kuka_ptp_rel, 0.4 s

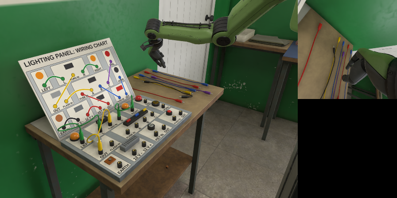R joints 18 40 71 -95 38, 409 -560 946, -52 -6 -85, 42 -89 -19, 10, tips 15 29 124, 15 65 125, 6 44 74, -10 40 66. Torso joints 842. Camera 470 531 1332, 0 -88 -47, -100 -1 1

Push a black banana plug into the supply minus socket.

PTP_REL {A1 -8.31, A2 1.25, A3 8.39, A4 9.90, A5 -6.47}
GRIP(10.5)
